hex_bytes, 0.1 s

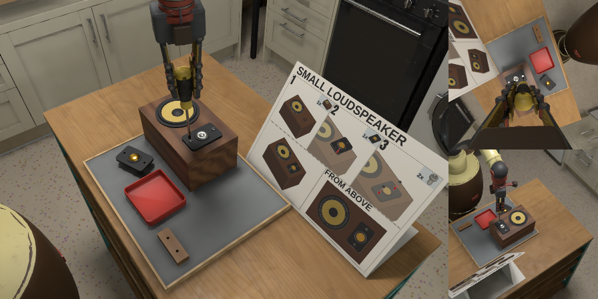R -83 501 634, 0 100 0, -97 0 -26, 30. Camera 803, 0 74 67, 100 0 0

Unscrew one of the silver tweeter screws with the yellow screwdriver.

8038088147FC800971D6A
